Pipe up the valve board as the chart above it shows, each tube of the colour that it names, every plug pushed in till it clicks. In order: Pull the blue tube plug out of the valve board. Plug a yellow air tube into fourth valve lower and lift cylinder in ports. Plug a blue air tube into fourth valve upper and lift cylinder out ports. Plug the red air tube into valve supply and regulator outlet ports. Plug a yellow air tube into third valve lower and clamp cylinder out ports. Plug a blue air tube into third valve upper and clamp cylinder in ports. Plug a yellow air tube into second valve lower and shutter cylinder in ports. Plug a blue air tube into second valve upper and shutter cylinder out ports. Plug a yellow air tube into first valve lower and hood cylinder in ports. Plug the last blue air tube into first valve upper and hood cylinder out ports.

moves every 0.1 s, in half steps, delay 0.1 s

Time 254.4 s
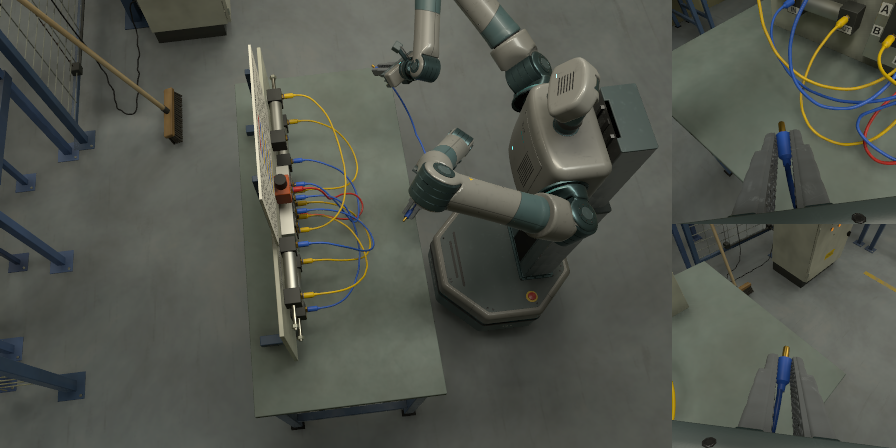C568 R513905547449570550570501571015e563833593 L533925427445567449426491567015e544825401

R487420421500462500500 L444452491504532505500
R474440416501462502500 L422462488504532505500
R459454410501462502500 L406468485504532505500
R437462407500462500500 L398470484504530505500e521494397
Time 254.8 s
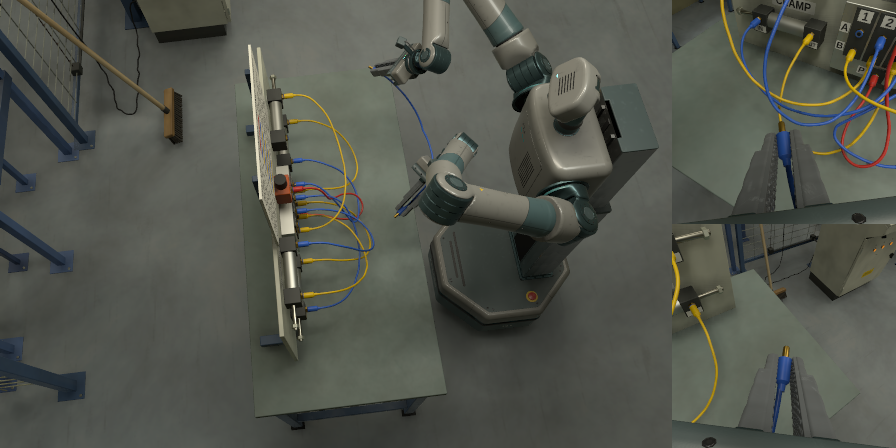C568 R511893536440570539555500584015e565828591 L525918427437566460438488578015e547821390

R423464405500462500500 L395470486504530505500e522500399
R410464405498462501500 L393470487504532505500e523504400
R404466405500462503500 L395472486505532506500e523512400
R400466403500462503500 L395472486505532506500e524516405
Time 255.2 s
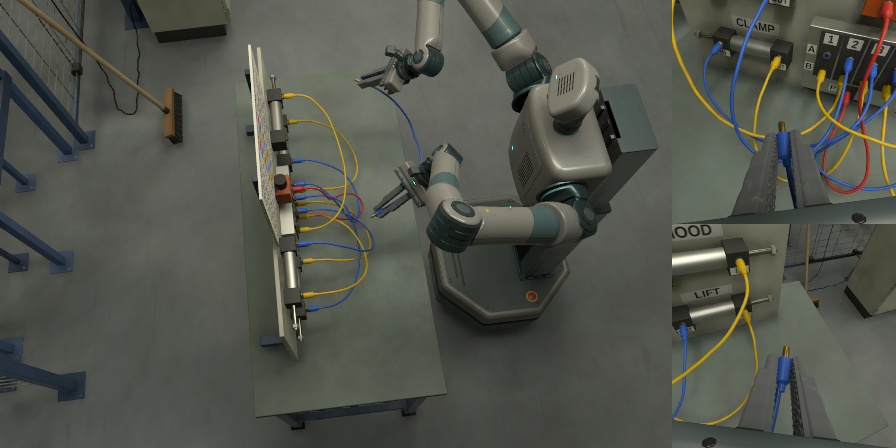C568 R498887521434570526536500593015e560825585 L507914424430566473453485587015e550821373

R399466401500462503500 L396474485505532506500e523522410
R402470399498460501500 L398478486505532506500e521526417
R407478398498460501500 L400484487504532505500
R414494397500462503500e453514453 L407496489504532505500
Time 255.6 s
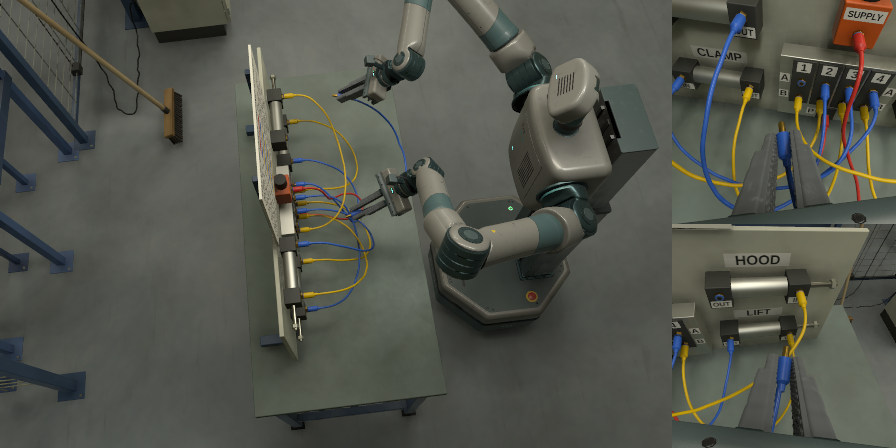C568 R480881502430570509512500599015e552825576 L487909422424564489472482594015e555824356

R419510401498464504500e450520450 L414512491504530505500
R428532419500472503500 L422532495505524503500
R435548440498480501500 L432550500504516502500
R442564465498488501500 L438564505
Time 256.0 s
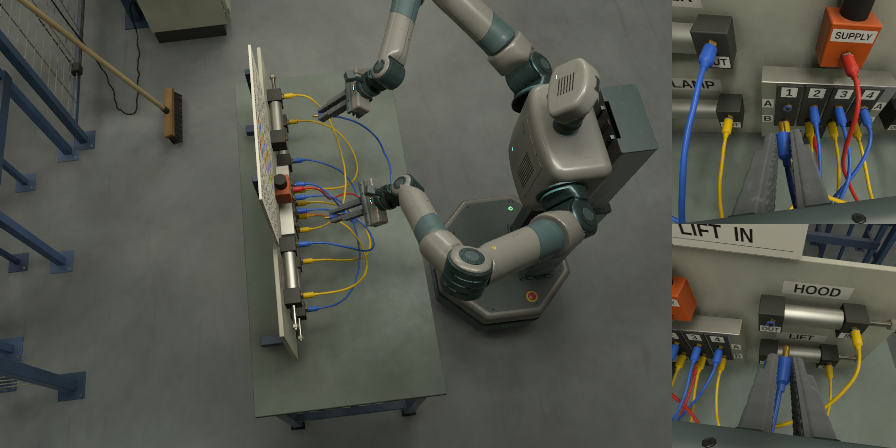C568 R468883488429570497495500600015e547827569 L474911420422563502486480597015e555829349

R446570484 L446570509501504502500
R455570495 L454566513
R466562496 L465558510e468550520
R480540498 L481538508
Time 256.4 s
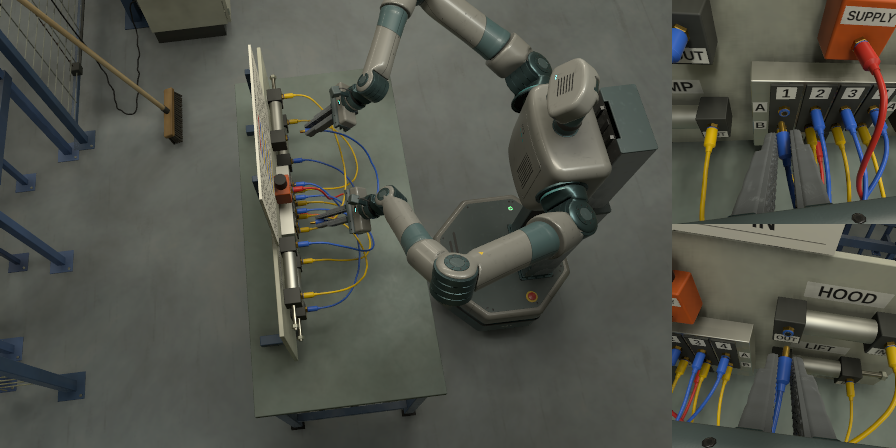C568 R458894483429570492489500599015e540834566 L464922421422562505490479597015e550840350

R493520498 L492520503
hold
hold
hold
